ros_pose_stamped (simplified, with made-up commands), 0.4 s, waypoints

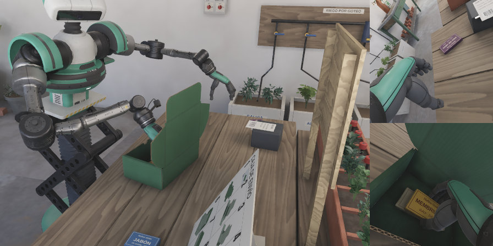R 520 -111 816, 1 0 -100, 100 -9 1, 53, tips 15 7 124, 21 75 125, 4 75 125, -13 75 122, -28 71 109. L 550 414 886, 1 0 -100, -90 -43 -1, 81, tips 15 1 124, 21 -95 126, 4 -95 125, -12 -95 122, -27 -93 108. Base. Camera 1022 -994 1406, -39 82 -41, 90 43 0
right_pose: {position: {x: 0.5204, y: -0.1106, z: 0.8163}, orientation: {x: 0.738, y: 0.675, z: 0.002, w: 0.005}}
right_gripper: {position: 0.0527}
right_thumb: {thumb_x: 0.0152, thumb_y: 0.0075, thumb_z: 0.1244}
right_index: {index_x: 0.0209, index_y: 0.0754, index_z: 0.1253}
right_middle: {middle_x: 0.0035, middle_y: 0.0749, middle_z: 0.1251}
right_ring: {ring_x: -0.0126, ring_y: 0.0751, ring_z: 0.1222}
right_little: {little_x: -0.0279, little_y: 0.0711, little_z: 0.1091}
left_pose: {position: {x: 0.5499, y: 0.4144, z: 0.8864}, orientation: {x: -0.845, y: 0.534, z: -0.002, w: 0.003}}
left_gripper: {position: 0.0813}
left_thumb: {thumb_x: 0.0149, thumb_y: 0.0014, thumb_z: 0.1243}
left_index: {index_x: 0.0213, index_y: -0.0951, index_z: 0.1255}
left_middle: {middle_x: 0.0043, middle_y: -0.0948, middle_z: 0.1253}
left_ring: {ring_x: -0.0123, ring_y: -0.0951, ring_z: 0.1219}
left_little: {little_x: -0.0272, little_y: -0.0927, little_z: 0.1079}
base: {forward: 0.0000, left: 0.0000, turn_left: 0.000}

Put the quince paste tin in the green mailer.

right_pose: {position: {x: 0.5183, y: -0.1116, z: 0.8196}, orientation: {x: 0.738, y: 0.675, z: 0.000, w: 0.001}}
right_gripper: {position: 0.0573}
right_thumb: {thumb_x: 0.0153, thumb_y: 0.0047, thumb_z: 0.1244}
right_index: {index_x: 0.0210, index_y: 0.0781, index_z: 0.1256}
right_middle: {middle_x: 0.0034, middle_y: 0.0777, middle_z: 0.1251}
right_ring: {ring_x: -0.0127, ring_y: 0.0780, ring_z: 0.1222}
right_little: {little_x: -0.0279, little_y: 0.0737, little_z: 0.1091}
left_pose: {position: {x: 0.5503, y: 0.4141, z: 0.8863}, orientation: {x: -0.845, y: 0.534, z: -0.001, w: 0.002}}
left_thumb: {thumb_x: 0.0149, thumb_y: 0.0013, thumb_z: 0.1243}
left_index: {index_x: 0.0213, index_y: -0.0949, index_z: 0.1256}
left_middle: {middle_x: 0.0043, middle_y: -0.0946, middle_z: 0.1253}
left_ring: {ring_x: -0.0122, ring_y: -0.0953, ring_z: 0.1218}
left_little: {little_x: -0.0280, little_y: -0.0961, little_z: 0.1062}
